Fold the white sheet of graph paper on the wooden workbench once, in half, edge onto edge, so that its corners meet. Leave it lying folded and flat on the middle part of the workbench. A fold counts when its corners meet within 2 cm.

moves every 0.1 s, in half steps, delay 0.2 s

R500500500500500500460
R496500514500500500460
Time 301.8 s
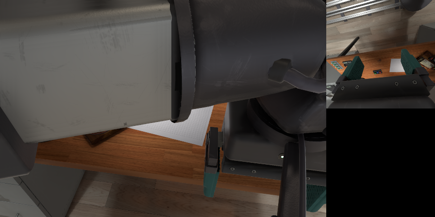C544 R521563286500600500401500517094e496514281

R487500533500502500460
R478500563500504500500
R469500589500506500500
R464500606500506500460
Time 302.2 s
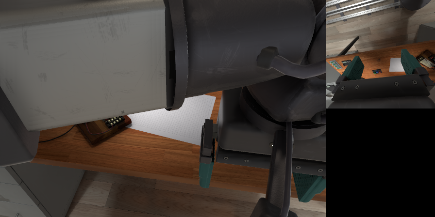C544 R519563292500600500402500518089e494514285

R462500612500506500460
R462500612
R461500611503506501500
R462500612503506501500
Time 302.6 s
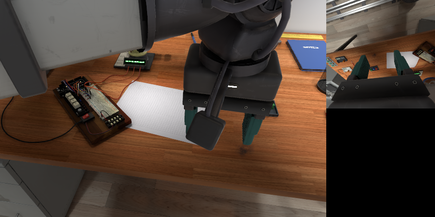C544 R512563312500600499402501522053e489514302

R462500612503506501500
R462500612502506499500
R462500612502506499500
R462500612502506499500
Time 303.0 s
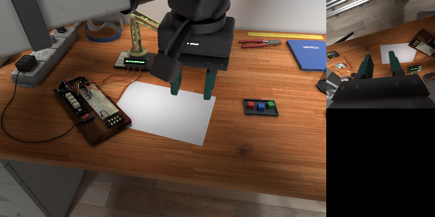C544 R505563334500600499403500526040e484514320

R462500612501506502500
R462500612501506502500
R462500612501506502500
R466500601
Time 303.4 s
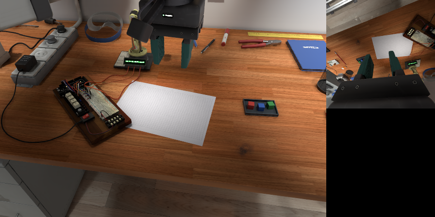C544 R497563355500600499405500530040e479514339

R472500580502504499500
R484500549
hold
R498500507
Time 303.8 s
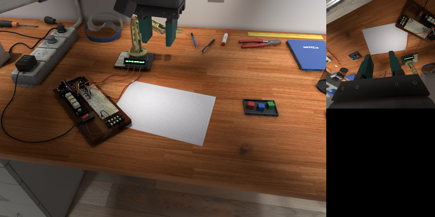C544 R492563371501600499406501533040e476514353

R500500500
hold
hold
R500506500
R500516500e502516499
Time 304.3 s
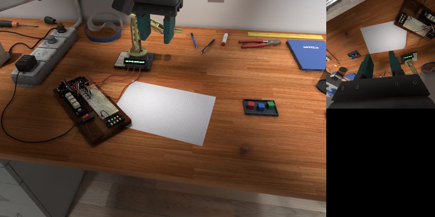C544 R492563372500600500405500533040e476514353

R500528500e502528499
R500538500e502538499
R500548500e500544500
R500558500e500548500
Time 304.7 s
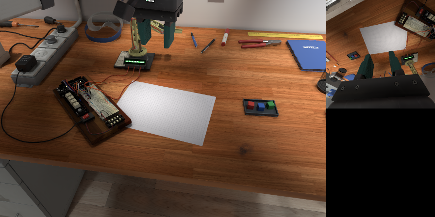C544 R492567372500600500405500533040e476519353

R500566500e500550500
R500562500e500550500
R500562500e502550499
R500562500e502550499
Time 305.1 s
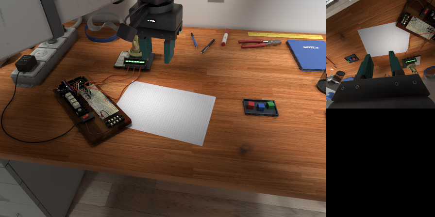C544 R492577372500600500405500533040e476529353

R500564500e500550500
R500564500e500550500
R500562500e500550500
R500562500e500550500
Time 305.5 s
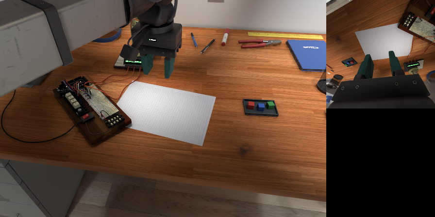C544 R492587372500600500405500533040e476539353

R500562500e500550500
R500564500e500550500
R500564500e500550500
R500564500e500550500
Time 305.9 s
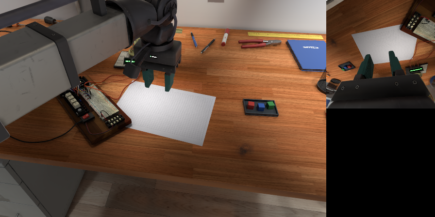C544 R492597372500600500405500533040e476548353

R500564500e500550500
R500562500e500550500
R500562500e500550500
R500562500e500550500
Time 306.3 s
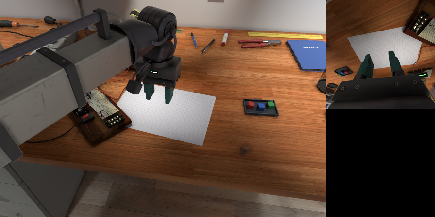C544 R492607372500600500405500533040e476558353

R500556500e501550502
R500546500e501546502
R500532500e501532502
R500514500
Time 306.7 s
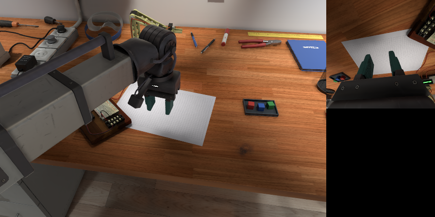C544 R492617372500600500405500533040e476568353

hold
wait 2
R500508500e500508500
R500522500e500522500
R500542500e500538500
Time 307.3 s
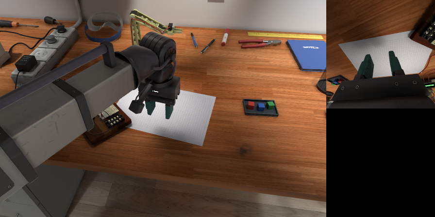C544 R492619372500600500405500533040e476570353

R500554500e500548500
R500558500e501552502
R500554500e501550502
R500540500e501540502
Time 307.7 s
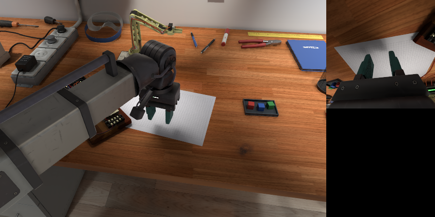C544 R492626372500600500405500533040e476579353

hold
R500504500
R501500502500500500497
hold
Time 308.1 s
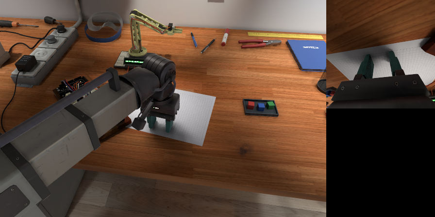C544 R492633372500600500405500533040e476584353

hold
hold
hold
hold
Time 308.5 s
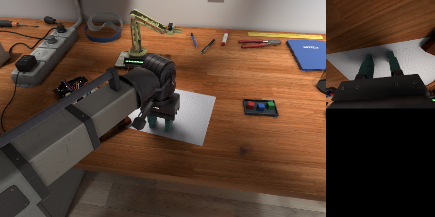C544 R492633372500600500405500533037e476584353

R500502500
R500504500500500500503
R500506500
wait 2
R503504503
hold
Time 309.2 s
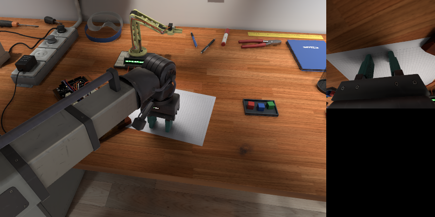C544 R492633372500600500405500533038e476585354

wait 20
R503502503
hold
hold
R503502503500500500500
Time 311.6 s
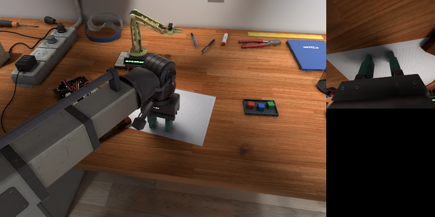C544 R492633372500600500405500533038e476584354

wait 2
R512502498500498500500
R525502492500496500500
R543502484500492500500
R556502478500490500500
R561502475500488500500
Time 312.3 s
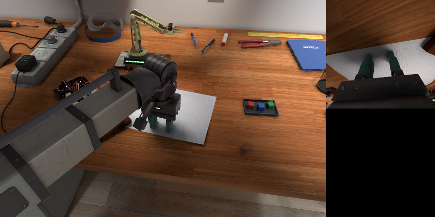C544 R494633372500600500405500531038e479584353

R561502475500488500500
R563502472500488500500
R563502474500488500500
R554502477500490500500
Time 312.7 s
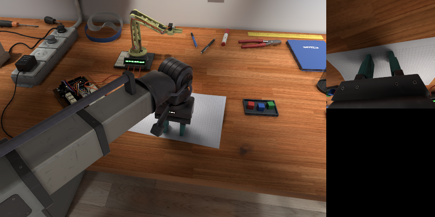C544 R504633367500600500403500524038e488584349

R543502483500492500500
R526502490
hold
hold
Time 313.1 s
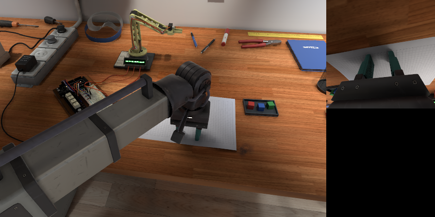C544 R512633363500600500402500518038e494584346

hold
hold
R506496498
R504492499
R502490499
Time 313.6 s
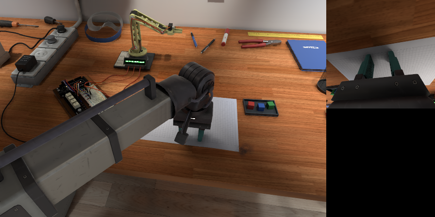C544 R513633363500600500402500517040e495584346

hold
hold
hold
R501500504498522501500
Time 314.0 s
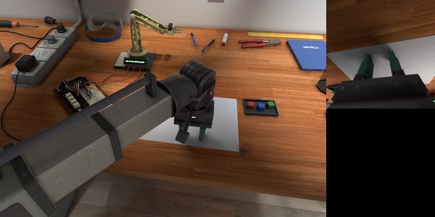C544 R513632363500600500402500518040e495583346

R501500510498546501500
R499500517500578500500
R496500520500600500500
R497500524500616500500
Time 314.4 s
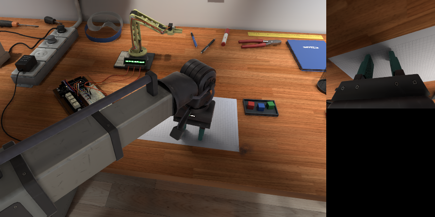C544 R513632364500600500410500543040e495583348

R497500524500618500500
R497500524500616500500
R497500524500616500500
R497500524500616500500
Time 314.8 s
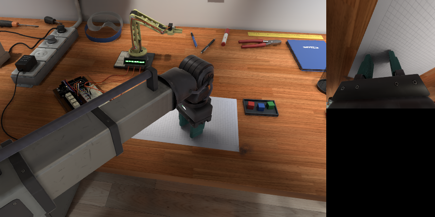C544 R513632369500600500466500594040e495583352

R497500524500618500500
R497500524500616500500
R497500524500616500500
R497500524502618499500
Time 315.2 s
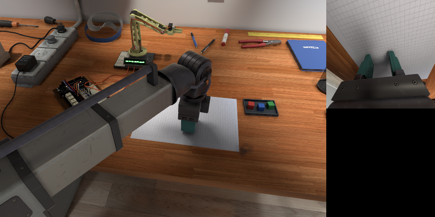C544 R512632373499600500542501591040e495583356

R497500524502618499500
R497500524500618500500
R497500524500614500500
R498500520500596500500
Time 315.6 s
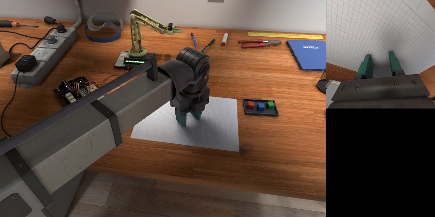C544 R512632378500600500594500534040e494583360

R498500515500570500500
R499500509500540500500
hold
hold
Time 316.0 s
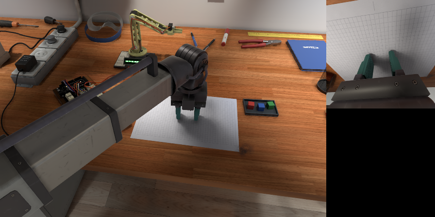C544 R511632381500600500599500483040e494583363

hold
R502500499500506500500
R502500499500512500500
R500500500500512500500
hold
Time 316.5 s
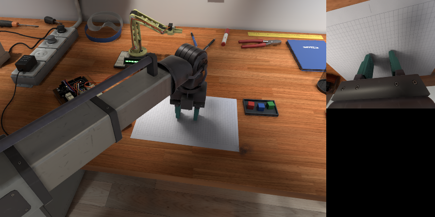C544 R512632381500600500598500480040e494583363

hold
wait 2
R500504500
R500510500
R500510500
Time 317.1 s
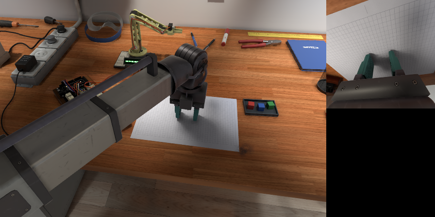C544 R511632381500600500597500476040e494583363

hold
R502502499500500500497
R500502500500500500496
R500502500500500500509
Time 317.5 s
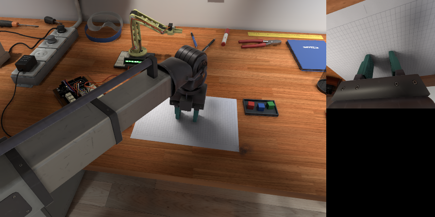C544 R511633381500600500597500476040e494584363

hold
hold
hold
R502502499500500500490
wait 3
R500502500500500500490
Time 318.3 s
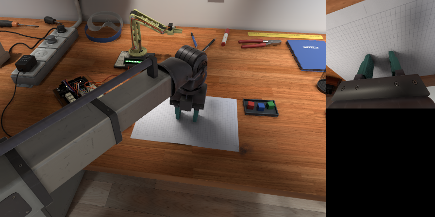C544 R511633381500600500597500476036e494584363

R500502500500500500490
R500502500500500500490
R503502501500500500490
R503502501500500500491
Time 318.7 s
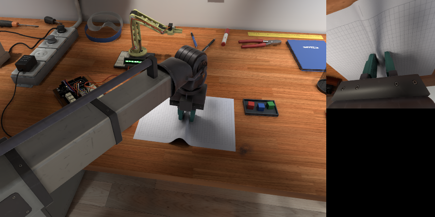C544 R511633381500600500597500476018e494584363

R501502502500500500493
R501502502500500500495
hold
hold
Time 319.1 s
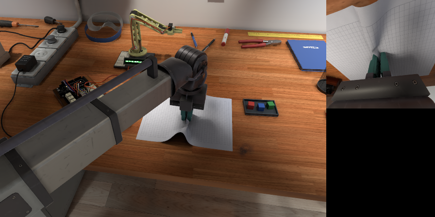C544 R512633381500600500597500476003e494584363

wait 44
R501500502
R501498502
hold
hold
hold
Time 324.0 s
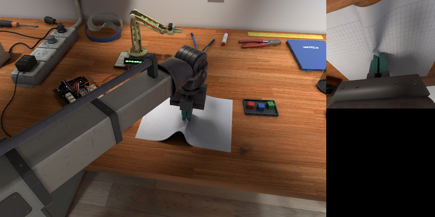C544 R512633381500600500597500476002e494584363

R500500500498500486500
R500496500493498471500
R500492500492498461500
R504486499491498459500
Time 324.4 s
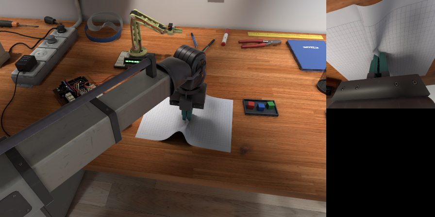C544 R512633381508600498597491476002e491584364

R508482498491498459500
R510478499489496459500
R514474498491498459500
R516468497491498459500
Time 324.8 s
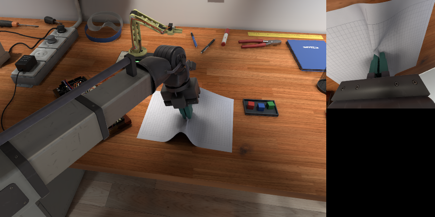C544 R513629381534594492591465479002e481584365

R520464496491498459500
R524460497491498459500
R530456495491498459500
R533452492491498459500
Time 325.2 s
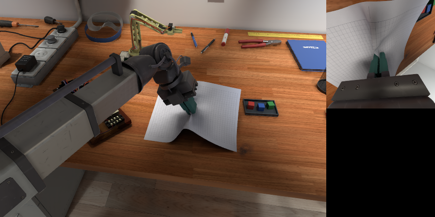C544 R517623380558580488579441483002e474584366

R535448491491498457500
R534444494491496459500
R534442496493498458500
R534440494491498459500
